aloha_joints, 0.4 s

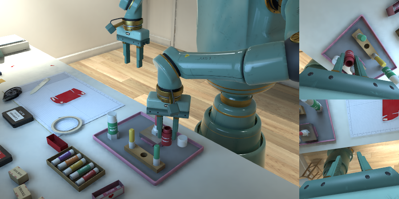R joints 101 29 -102 114 -122 95 -149, 419 -90 912, 0 1 -100, 42 -91 0, 48. L joints 83 49 -98 109 99 -89 145, 445 222 815, 0 0 -100, 82 -57 1, 29. Torso joints 292. Camera 765 790 1297, -37 -79 -50, -91 42 1
[1.456, 0.853, -1.707, 1.908, 1.735, -1.556, 2.525, 0.26, 1.761, 0.513, -1.773, 1.991, -2.127, 1.656, -2.596, 0.43, 0.292]

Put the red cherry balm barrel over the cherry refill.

[1.549, 0.874, -1.694, 1.962, 1.852, -1.640, 2.569, 0.21, 1.761, 0.513, -1.773, 1.991, -2.127, 1.656, -2.596, 0.43, 0.292]
